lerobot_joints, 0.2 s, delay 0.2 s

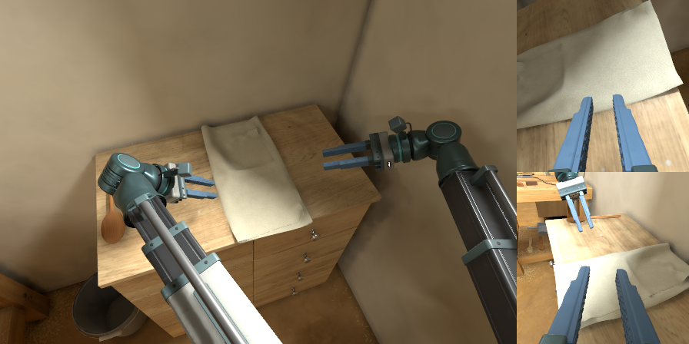R joints -24 121 121 69 -86 92, 556 305 1082, -33 87 -36, 94 35 0, 30. L joints 65 56 59 43 -96 60, 405 550 996, 58 -38 -72, -74 -61 -28, 23. Torso joints 679. Camera 68 258 1624, 56 26 -79, 44 -90 1
{"right_j1.pos": -24.5, "right_j2.pos": 120.8, "right_j3.pos": 120.8, "right_j4.pos": 68.9, "right_j5.pos": -86.4, "right_j6.pos": 91.5, "right_grip.pos": 38, "left_j1.pos": 65.3, "left_j2.pos": 56.4, "left_j3.pos": 58.9, "left_j4.pos": 43.5, "left_j5.pos": -95.6, "left_j6.pos": 60.5, "left_grip.pos": 29, "t1.pos": 679.4}

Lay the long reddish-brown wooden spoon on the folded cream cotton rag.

{"right_j1.pos": -24.5, "right_j2.pos": 120.8, "right_j3.pos": 120.8, "right_j4.pos": 68.7, "right_j5.pos": -86.4, "right_j6.pos": 91.5, "right_grip.pos": 38, "left_j1.pos": 67.3, "left_j2.pos": 82.9, "left_j3.pos": 85.5, "left_j4.pos": 31.0, "left_j5.pos": -95.1, "left_j6.pos": 36.0, "left_grip.pos": 32, "t1.pos": 680.6}
